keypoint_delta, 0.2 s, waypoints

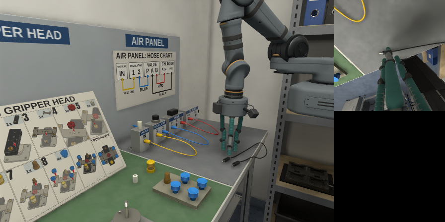R 235 345 746, 0 100 0, 26 0 96, 33. Base. Camera 394, 0 26 97, 100 0 0

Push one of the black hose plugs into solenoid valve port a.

R504525497500500500500500500 B500500500
